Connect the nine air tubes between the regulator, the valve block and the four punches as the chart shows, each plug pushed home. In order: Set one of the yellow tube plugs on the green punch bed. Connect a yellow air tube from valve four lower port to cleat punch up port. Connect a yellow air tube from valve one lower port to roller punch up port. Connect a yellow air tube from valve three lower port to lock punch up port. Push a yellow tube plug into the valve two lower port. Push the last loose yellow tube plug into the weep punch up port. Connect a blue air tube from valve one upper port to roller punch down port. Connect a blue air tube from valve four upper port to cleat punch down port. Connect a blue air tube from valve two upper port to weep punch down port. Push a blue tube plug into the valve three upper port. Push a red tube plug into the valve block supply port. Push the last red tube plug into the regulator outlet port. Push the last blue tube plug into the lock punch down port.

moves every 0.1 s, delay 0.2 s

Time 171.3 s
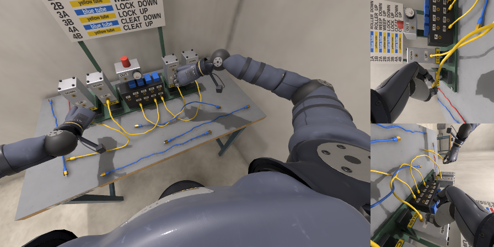C559 R493605371464571560415501448013t515527624i515566625m506544574r490540566l479539559e599572318 L391616321435569531470515406001t515464623i516442624m507455563r490457556l478458551e364551229

L523493503500511499500
L523493505500511499500
L523495507500511499500
L524496508500511500500
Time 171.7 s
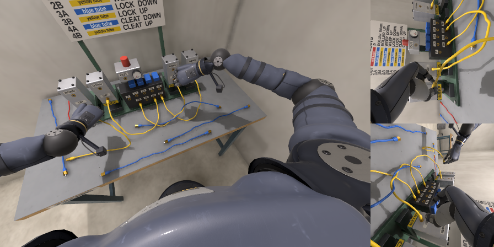C559 R493605371464571560415501448013t515527624i515566625m506544574r490540566l479539559e599572318 L403612323443570544453516413001t515464623i516442624m507455563r490457556l478458551e364549231

L525497508500511500500
L525499509499510501500e504494518
L525501510498510501500
L526502513498510501500
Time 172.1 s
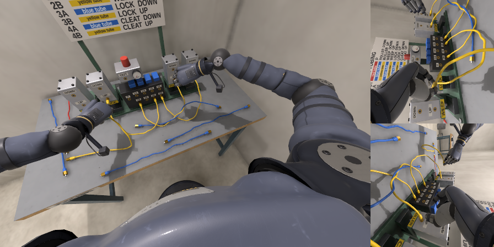C559 R493605371464571560415501448013t515527624i515566625m506544574r490540566l479539559e599572318 L414610327451570552439516422001t515464623i516442624m507455563r490457556l478458551e365548235

L526504514498510502500
L526504514498510502500
L525502514497510502500e512492526
L525501514497509502500e513489527
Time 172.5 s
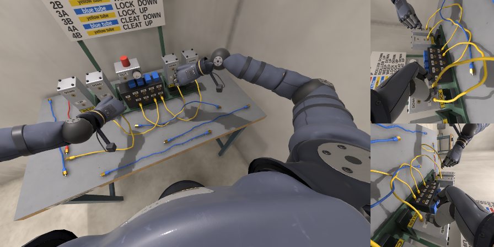C559 R493605371464571560415501448013t515527624i515566625m506544574r490540566l479539559e599572318 L426612333457570557428511432001t515464623i516442624m507455563r490457556l478458551e368546245

L525502515498509502500e514492526
L525506515498509501500e515497525
L523510515498508501500e515500524
L519513516498508501500
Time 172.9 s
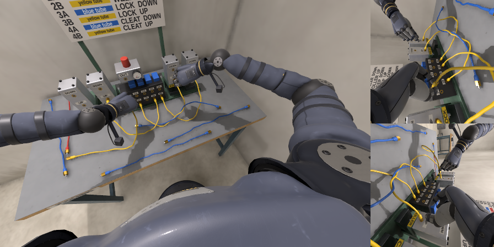C559 R493605371464571560415501448013t515527624i515566625m506544574r490540566l479539559e599572318 L437613340463571560419507442001t515464623i516442624m507455563r490457556l478458551e374543257

L517516516498507501500
L514518517499506501500
L512518518499505502500
L511520518499505502500
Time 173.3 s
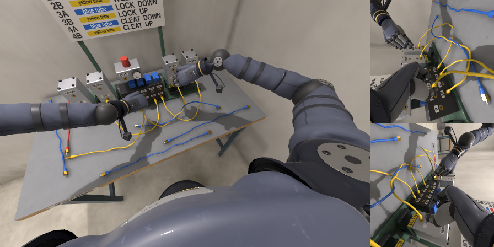C559 R493605371464571560415501448013t515527624i515566625m506544574r490540566l479539559e599572318 L446620347469573561413503451001t514464623i516442624m507455563r490457556l478458551e380544267

L509521518499505501500
L505521517499504500500
L501521517499503500500
L496519517
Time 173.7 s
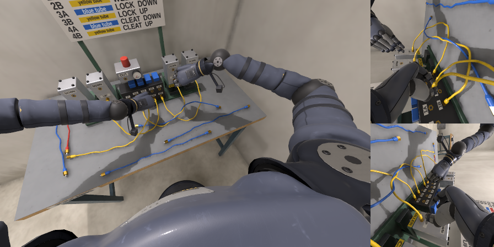C559 R493605371464571560415501448013t515527624i515566625m506544574r490540566l479539559e599572318 L450629355472573562409500458001t514464623i516442624m507455563r490457556l478458551e386549275

L494516515
L494512512
L496509509
L498505504t503487495
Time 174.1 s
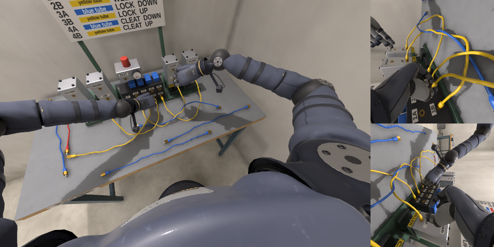C559 R493605371464571560415501448013t515527624i515566625m506544574r490540566l479539559e599572318 L448637362473574562408500460001t514464623i516442624m507455563r490457556l478458551e390555278

hold
hold
hold
L499500500500499500500
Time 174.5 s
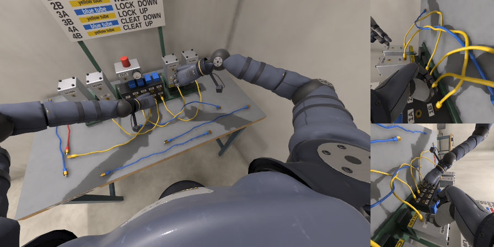C559 R493605371464571560415501448013t515527624i515566625m506544574r490540566l479539559e599572318 L448639364473573562408500460001t515464623i516442624m507455563r490457556l478458551e391557279

hold
L499501501500498500500
L499501502500497500500
L499500503499497500500
L498500503499497500500
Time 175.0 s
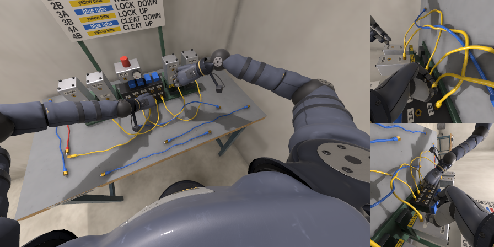C559 R493605371464571560415501448013t515527624i515566625m506544574r490540566l479539559e599572318 L447639364472573562409500458001t515464623i516442624m507455563r490457556l478458551e391558279

L498500503500497500500
L499500502500497500500
L499500502
L499500501500499500500e502497502
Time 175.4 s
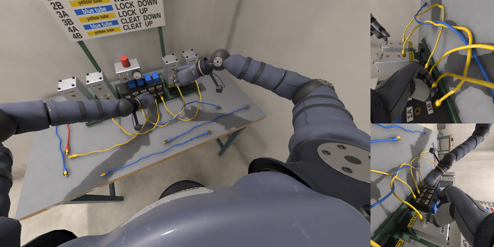C559 R493605371464571560415501448013t515527624i515566625m506544574r490540566l479539559e599572318 L446639365469574560411500454001t515464623i516442624m507455563r490457556l478458551e392557280

hold
hold
hold
L499499501t504482494i503517494
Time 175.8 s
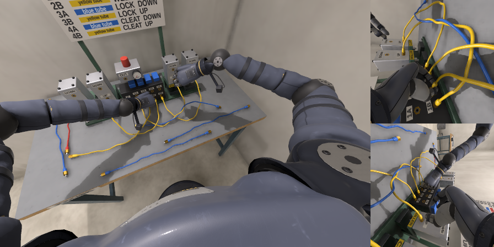C559 R493605371464571560415501448013t515527624i515566625m506544574r490540566l479539559e599572318 L446639366468574559412500452001t515464623i516442624m507455563r490457556l478458551e393557281

Lt504481493i503518493
L500499502
L500499502t503480493
L499500502
L499501502
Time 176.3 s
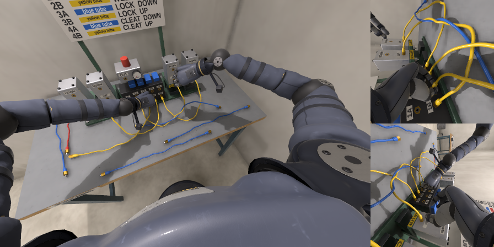C559 R493605371464571560415501448013t515527624i515566625m506544574r490540566l479539559e599572318 L446639367468574559412500452001t515464623i516442624m507455562r490457556l478458551e393557281

L498500503
L497499504
L497500505
L496500505
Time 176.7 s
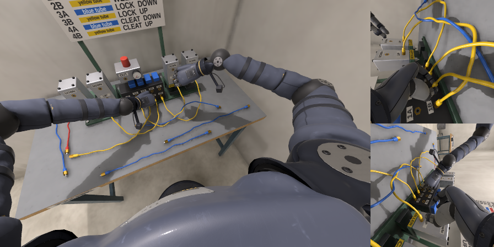C559 R493605371464571560415501448013t515527624i515566625m506544574r490540566l479539559e598572318 L446639367468574559412500453000t515464624i516442624m507455562r490457556l478458551e393557282

hold
L495500504
hold
hold
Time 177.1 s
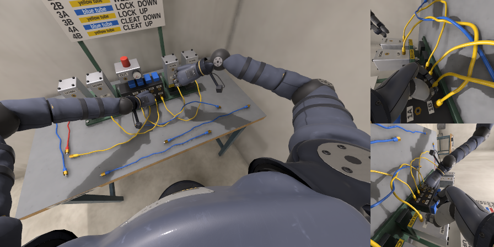C559 R493605371464571560415501448013t515527624i515566625m506544574r490540566l479539559e598572319 L445639368468574559412500453000t516464624i516442624m507455562r490457556l478458551e394556282

L494500505
L493500506
L493500507
L493500508
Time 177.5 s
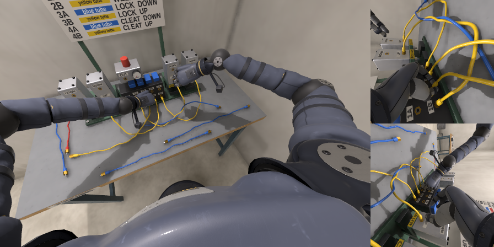C558 R493605371464571560415501448013t515527624i515566625m506544574r490540566l479539559e598572319 L445639368469574559412500453000t516464624i516442624m507455562r490457556l478458551e393556282

hold
hold
hold
L493501506
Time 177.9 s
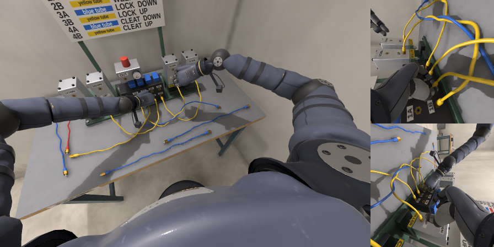C558 R493605371464571561415501448013t515527624i515566625m506544574r490540566l479539559e598572319 L445639369469574559412500453000t516464624i516442624m507455562r490457556l478458551e394556282

L492500506
L491500506
L490500506
hold
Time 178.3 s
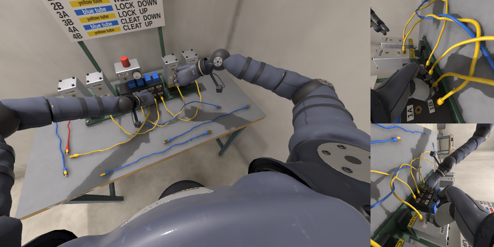C558 R493605371464571561415501448013t515527624i515566625m506544574r490540566l479539559e598572319 L444639369469574559412500453000t516464624i516442624m507455563r490457556l478458551e394556282

hold
L490501507
hold
L489501507t501481492i504519492
L489502508
L489502508
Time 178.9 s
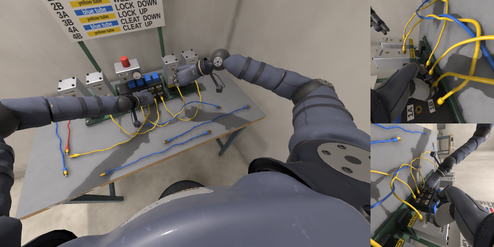C558 R493605371464571561415501448013t515527624i515566625m506544574r490540566l479539559e598572319 L444639370469575559411500454000t516464624i516442624m507455563r490457556l478458551e393556282

hold
Lt497483493
hold
L492503505
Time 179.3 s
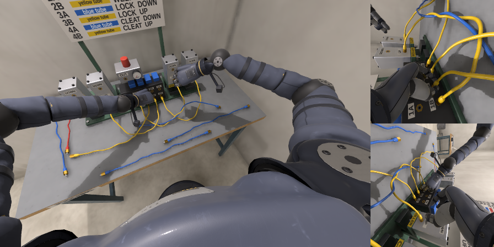C558 R493605371464571561415501448013t515527624i515566625m506544574r490540566l479539559e598572319 L443638370469574559412501453000t519463623i524442625m506455563r490457556l478458551e393556282

L494503504
L496502502
L497501501t499483494i496520491
L499500500
L501499498t500482493i494521490
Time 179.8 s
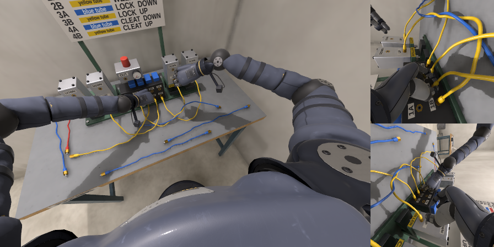C559 R493605371464571560415501448013t515527624i515566625m506544574r490540566l479539559e598572318 L444638370468574559412500453000t518463623i524442625m506455563r490457556l478458551e394556282

L503499497
L504499496t502481492i492520490
L504499495
L504499494t507481493i496520491
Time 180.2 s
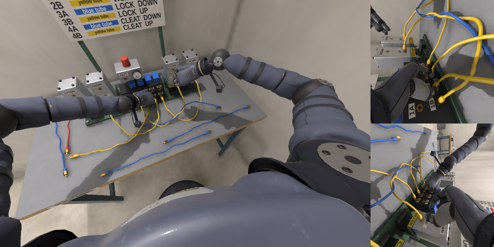C559 R493605371464571560415501448013t515527624i515566625m506544574r490540566l479539559e599572318 L444638369468574559412500452000t517464623i528444624m506455563r490457556l478458551e394556281

L503498495t510479492i503517493
hold
hold
Lt507480492i501519491
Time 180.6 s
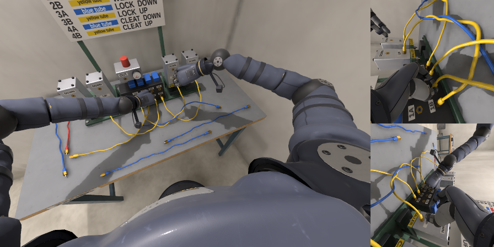C559 R493605371464571560415501448013t515527624i515566625m506544574r490540566l479539559e599572318 L445638367467574559412500452001t515464624i518442625m507455563r490457556l478458551e393556281

hold
hold
L504501494
hold
L504501493
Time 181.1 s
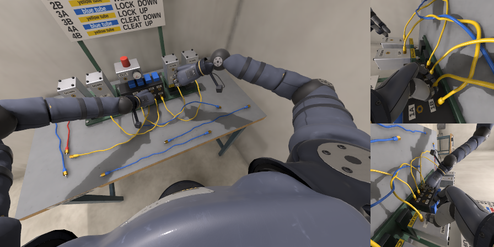C559 R493605371464571560415501448013t515527624i515566625m506544574r490540566l479539559e599572318 L445638368467574559412500452000t516464624i520442625m506455563r490457556l478458551e393556281

L504500492
hold
hold
L504500494
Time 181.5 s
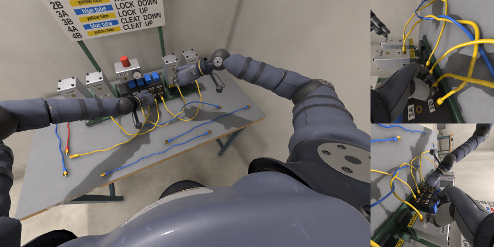C559 R493605371464571560415501448013t515527624i515566625m506544574r490540566l479539559e599572318 L445638367467573559412500452000t516464624i520442625m506455563r490457556l478458551e393556280

hold
hold
hold
hold
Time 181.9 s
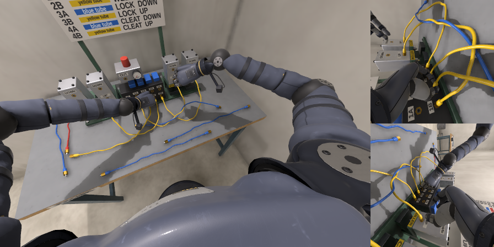C559 R493605371464571560415501448013t515527624i515566625m506544574r490540566l479539559e599572318 L446638366468574559412500452000t519464624i520442625m506455563r490457556l478458551e393556281

L499500501
hold
hold
hold
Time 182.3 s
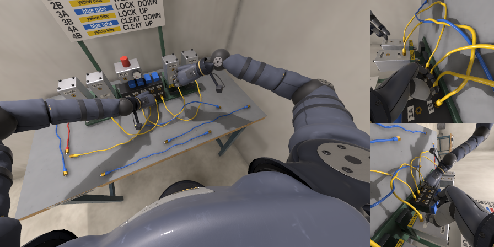C559 R493605371464571560415501448013t515527624i515566625m506544574r490540566l479539559e599572318 L446638366468574559412500452001t520464624i520442624m506455563r490457556l478458551e393556281

L500499502
L500498503
L499498503
L499499503
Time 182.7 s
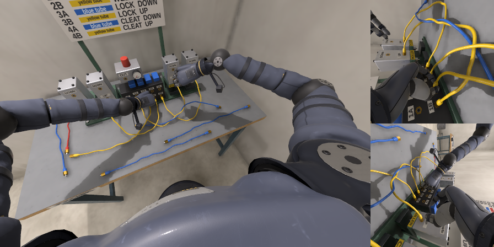C559 R493605371464571560415501448013t515527624i515566625m506544574r490540566l479539559e599572318 L446638366468574559412500452001t520464624i520442624m506455563r490457556l478458551e393556281

L500500503
L498500503
L497501503
L497501503
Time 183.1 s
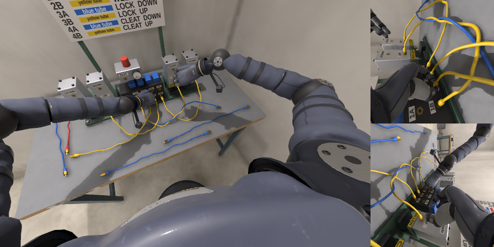C559 R493605371464571560415501448013t515527624i515566625m506544574r490540566l479539559e598572318 L446638368468574559412500453001t520464624i520442624m506455563r490457556l478458551e394556282

L496501504
L495500505500499500500
hold
hold
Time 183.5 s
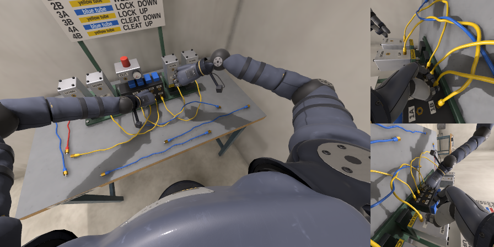C559 R493605371464571560415501448013t515527624i515566625m506544574r490540566l479539559e598572318 L446638368468574559412500453000t521464624i520442624m506455563r490457556l478458551e394556282

L496501503
hold
Lt501480492
hold
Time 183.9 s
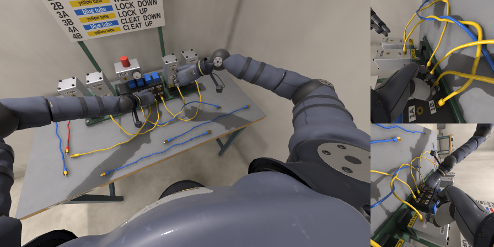C559 R493605371464571560415501448013t515527624i515566625m506544574r490540566l479539559e598572318 L445638369468574559412500453000t521464624i520442624m506455563r490457556l478458551e394556282

Lt501477490i500523489
L495501503t502470486i502529485
Lt502469485
L493501503
Li505528486
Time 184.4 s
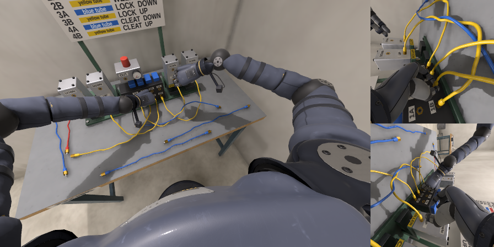C559 R493605371464571560415501448013t515527624i515566625m506544574r490540566l479539559e598572318 L445638369468574559412500453000t520464624i518442624m506455563r490457556l478458551e394556282

hold
L493501504
L493501504t502471486i505527486
hold
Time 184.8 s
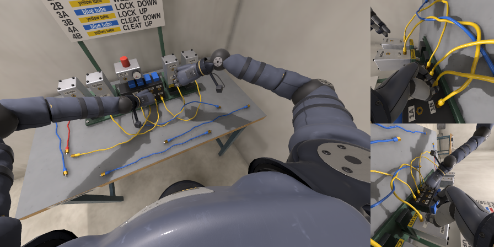C559 R493605371464571560415501448013t515527624i515566625m506544574r490540566l479539559e598572318 L445638368469574559412500453000t519464624i517442624m507455563r490457556l478458551e393556282

hold
L491501505t502472487i505526487
L489501505
L488501505
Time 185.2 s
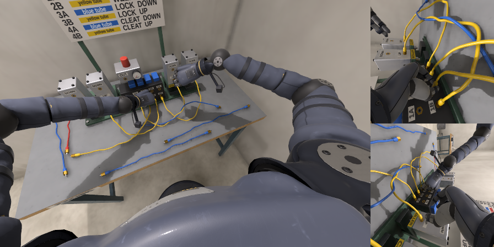C559 R493605371464571560415501448013t515527624i515566625m506544574r490540566l479539559e598572319 L445638368469574559412500453000t519464624i516443624m507455563r490457556l478458551e393556282

L488502506
hold
Lt501472487
hold
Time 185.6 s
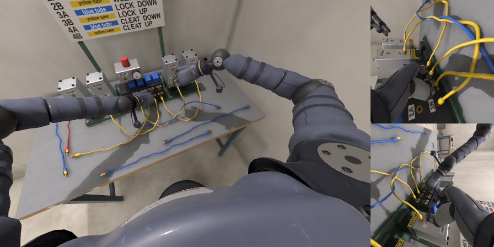C558 R493605371464571561415501448013t515527624i515566625m506544574r490540566l479539559e598572319 L444638369469575559411500454000t519464624i517443624m507455563r490457556l478458551e393556282

L490501506
hold
L490501506
L490502507
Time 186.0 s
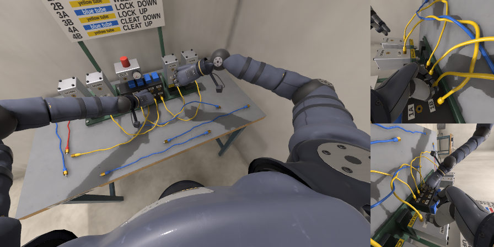C558 R493605371464571560415501448013t515527624i515566625m506544574r490540566l479539559e598572319 L444638369469575559411500454000t518464624i517443624m507455563r490457556l478458551e393556282

L489502508
L489502508
hold
Lt501472487i505527487
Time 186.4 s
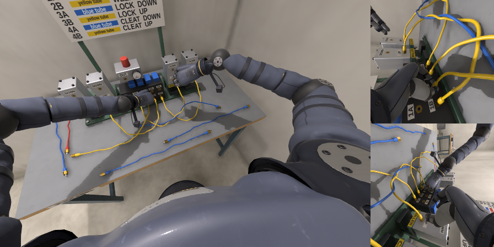C558 R493605371464571561415501448013t515527624i515566625m506544574r490540566l479539559e598572319 L444638369469575559411500454000t518464624i517443624m507455563r490457556l478458551e393556282

hold
hold
L488502508
L488502509
L488502510i505526487
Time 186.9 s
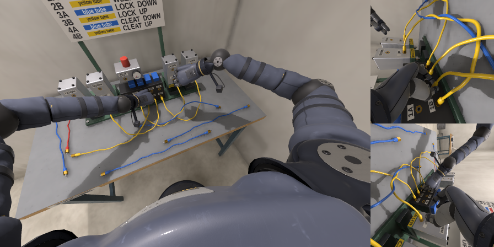C558 R493605371463571561415501448013t515527624i515566625m506544574r490540566l479539559e598572319 L444639370469575559411500454000t518464624i516443624m507455563r490457556l478458551e393556282

L487502510
L487502510
hold
L487502510t501471486
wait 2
L486502511
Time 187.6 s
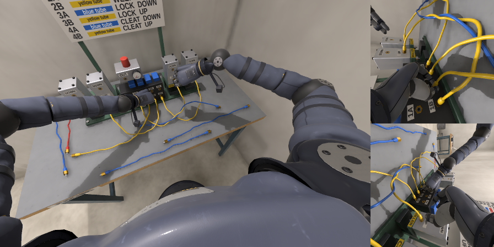C558 R493605371463571561415501448013t515527624i515566625m506544574r490540566l479539559e598572319 L444639370470575559411500454000t519464624i516443624m507455563r490457556l478458551e393556283

L486502512t501470485i505527486
L486502513
L485502513
L485502513
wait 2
L488502511
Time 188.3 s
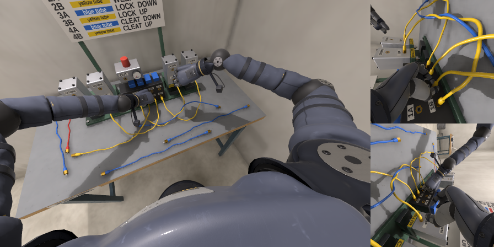C558 R493605371463571561415501448013t515527624i515566625m506544574r490540566l479539559e598572319 L444639371470575559411501454000t520464624i517443623m507455563r490457556l478458551e394556283

L490502509
L492501507
L494501504
L497501503
L498500501
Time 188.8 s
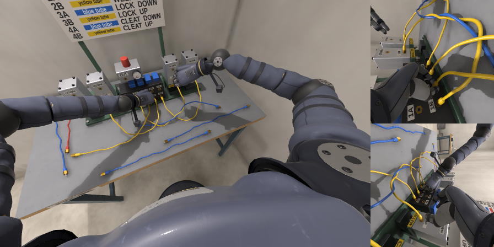C558 R493605371464571561415501448013t515527624i515566625m506544574r490540566l479539559e598572319 L444638370469575559412500453000t519464624i517443623m507455563r490457556l478458551e394556283

L499500500
L500500499
L500499498
L501499497
